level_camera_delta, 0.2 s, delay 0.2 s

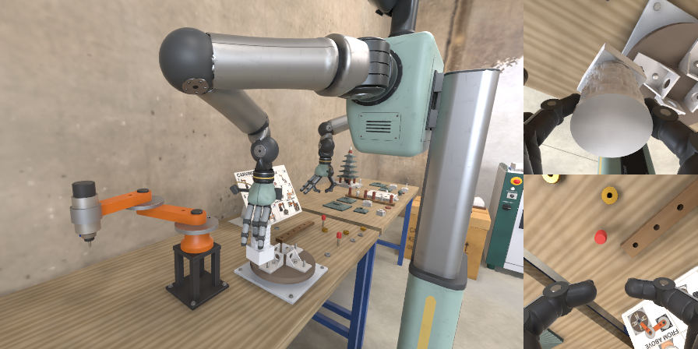R 315 316 1200, 0 100 0, -98 0 -20, 22, tips 0 -21 129, 23 101 130, 0 19 131, -23 102 129. L 10 297 674, 0 100 0, 30 0 95, 49, tips 0 35 145, 23 -78 145, 0 -32 146, -23 -78 145. Base. Camera 496, 1 19 98, 100 -4 0

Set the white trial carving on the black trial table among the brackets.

R500500500500500500501t500500500i500502499m500501500r500499500 L552476577500490500485t500480494i500500500m500530490r500500500 B500500500
